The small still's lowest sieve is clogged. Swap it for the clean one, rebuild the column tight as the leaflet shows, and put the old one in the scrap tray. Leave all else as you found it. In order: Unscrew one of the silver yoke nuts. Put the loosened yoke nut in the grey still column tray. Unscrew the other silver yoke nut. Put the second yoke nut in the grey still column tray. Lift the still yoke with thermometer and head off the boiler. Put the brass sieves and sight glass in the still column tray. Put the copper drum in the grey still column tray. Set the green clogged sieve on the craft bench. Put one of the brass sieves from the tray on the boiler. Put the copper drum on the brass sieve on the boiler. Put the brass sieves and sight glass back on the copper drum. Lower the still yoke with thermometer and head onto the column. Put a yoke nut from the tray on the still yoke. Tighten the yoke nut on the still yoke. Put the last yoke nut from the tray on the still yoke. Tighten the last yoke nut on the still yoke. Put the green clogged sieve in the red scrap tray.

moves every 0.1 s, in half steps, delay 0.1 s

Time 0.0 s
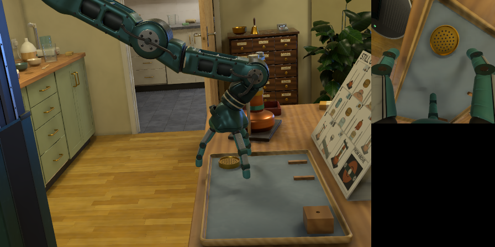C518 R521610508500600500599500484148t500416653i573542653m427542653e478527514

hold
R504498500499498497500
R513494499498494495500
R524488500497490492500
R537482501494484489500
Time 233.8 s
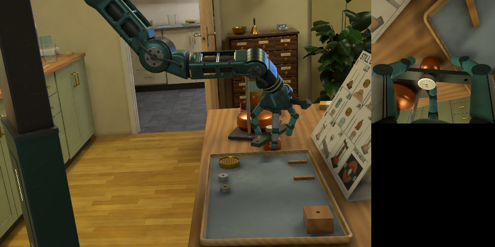C518 R556608546496599514406501465091t500446652i547527653m454527652e478541543

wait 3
R500494500
R499488502
R499478502
R497470501
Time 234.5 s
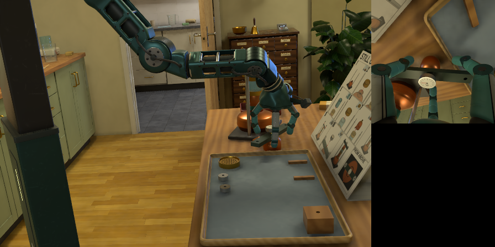C518 R556605546496599514406501465090t500446652i546527652m454527652e477541543

R497460501
R498456499
R498458499
R498464499
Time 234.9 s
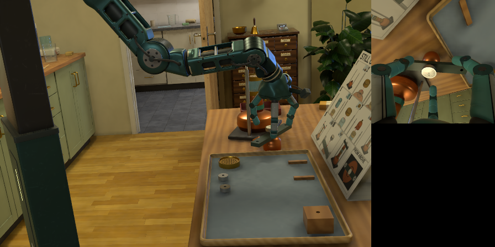C518 R556597546496599514406502465090t500446652i546527652m454527652e476542543

R500478500
hold
hold
hold
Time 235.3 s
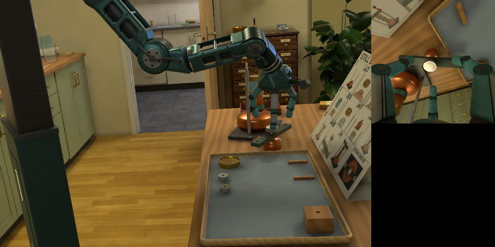C518 R556594546496599514406501465090t500446652i546527652m454527652e477542543

R498486504498500499500t500505500i495497500m504497500
R498472505496498498500
R499456508495496498500t500505500m504497500
R499444508494496499500t500502500
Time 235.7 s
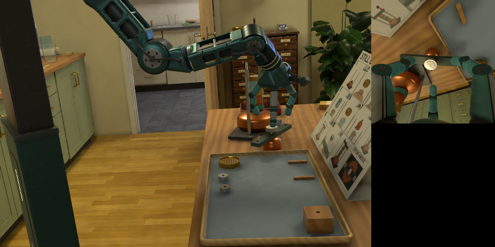C518 R555590547497599513407501464082t500450652i542524652m457525652e476542544

R500428511492496499500t500509499i489494498m511494498
R498416514490496498500t500502500i497498500m503498500
R499410517490494498500t500510499i488493498m512493498
R500410520490494498500t500497501i504503501m496502501
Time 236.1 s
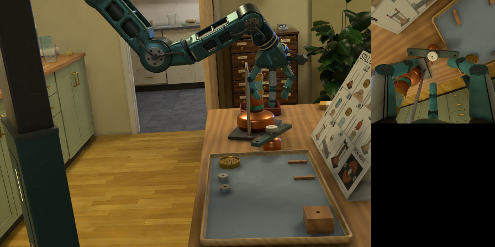C518 R555575549499600506408501461069t500456652i536521652m463521652e479540546

R498416528490494498500
R498424539492494499500
R498436554496492500500t500498500
R496446568500490500500
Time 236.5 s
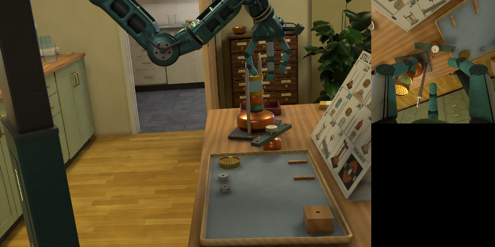C518 R555558555501600500410500457075t500454653i539523652m461523652e485536550

R493456578500488500500
R492462582500488500500
R490470585500488500500
R490480585502488501500
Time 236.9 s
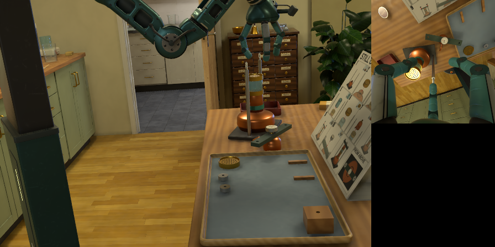C518 R554549572501600500414501450076t500454652i540523652m460523652e488533559

R490494585502486501500
R489508583500486500500
R489528568500490500500
R490546546500494500500
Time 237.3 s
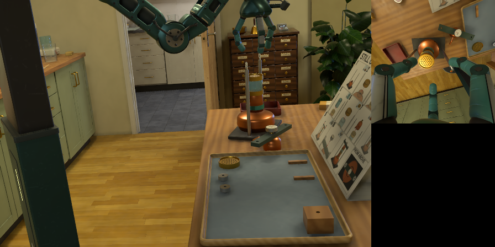C518 R551548589501600500419500442076t500454652i540523652m460523652e486533567

R494558524
R497560507
R500550500
R501536498
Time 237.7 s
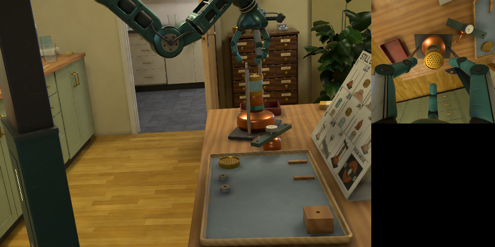C518 R550560594500600500420500441076t500454652i540523652m460523652e482537567

R500520500
hold
hold
hold
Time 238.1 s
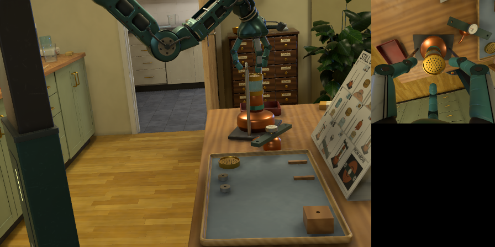C518 R550564594501600500420500441076t500454652i540523652m460523652e480538567

hold
R499506497
R499514497
R500526500
R499534502
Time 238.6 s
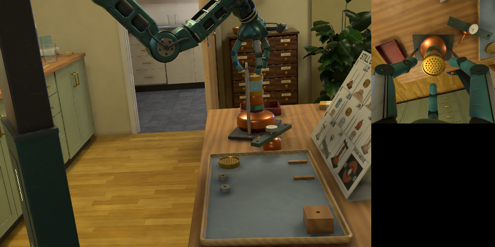C518 R550566593501600500420500441076t500454652i540523652m460523652e479539566

R497544501
R497548501
R500548500
R500544500
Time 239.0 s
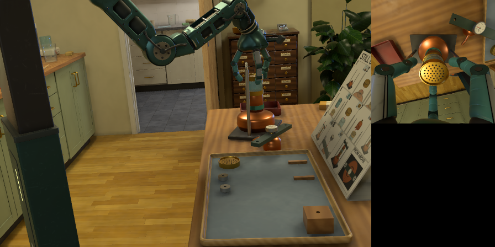C518 R550576594500600500420500441076t500454652i540523652m460523652e476541566

R500536500
R497530501
R497522501
R500516500
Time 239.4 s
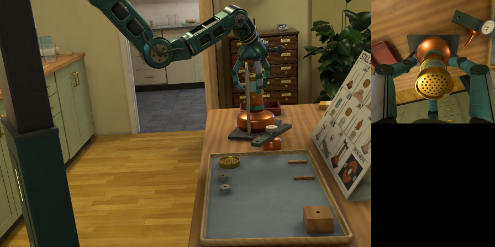C518 R550583594500600500420500441076t500454652i540523652m460523652e474542565

hold
R501502498
hold
hold
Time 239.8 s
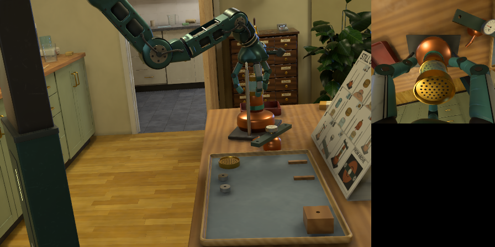C518 R550584593501600500420500441076t500454652i540523652m460523652e474542565

R501498498t500503500i498499500m502499500
Rt500505500i496498500m504498500
R501498498t500505500
Rt500505500i496498500m504498500
Rt500505500i496498500m504497500
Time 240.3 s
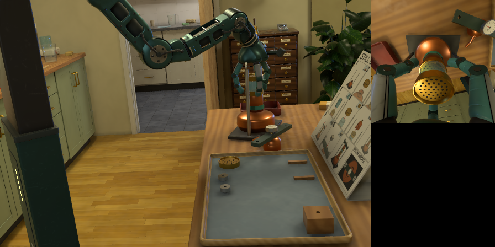C518 R550583593501600500420500441068t500458653i537521652m463521652e474542565

Rt500505500i496498500m504497500
Rt500505500i496498500m504497500
Rt500505500i496498500m504497500
Rt500501500i496498500m504497500
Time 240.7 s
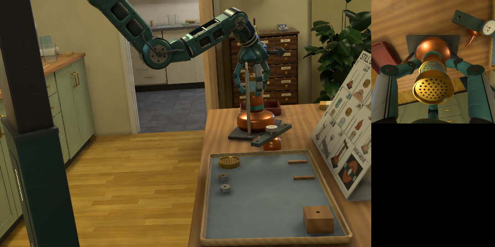C518 R550583593501600500420501441058t500463653i532519652m467519653e474542565

Rt500499500i496498500m500500499
Rt500506498i494497498m506496498
Rt500512497i489493496m512493496
R500498500t500516495i484491494m518489494
R498494499
R498492499
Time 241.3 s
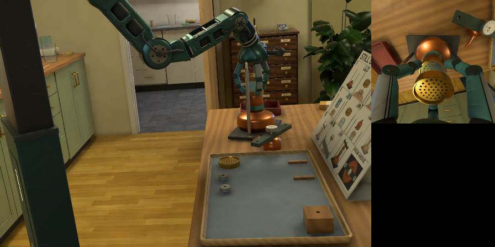C518 R550583593501600500420500440054t500465652i530517652m469518652e474543565

R500490500i484491494
R501488498
R502486501
R502486501
